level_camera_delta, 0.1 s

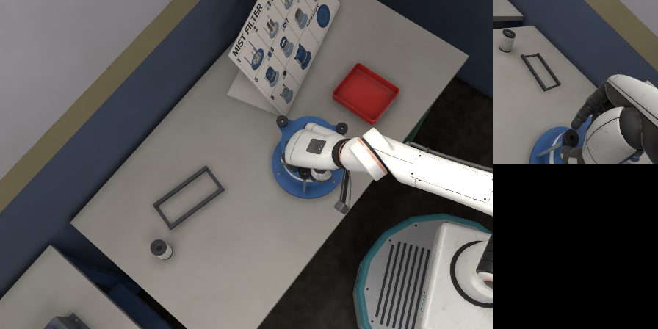R 29 1249 391, -1 100 2, -89 -2 46, 17, tips 21 39 177, 22 94 178, 9 62 105, -14 57 94, -30 55 84. Camera 2308, -9 95 31, 100 9 0

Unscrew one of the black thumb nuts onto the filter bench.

R499500500501512500499t500499500i500500501m500500500r500500500l500500500
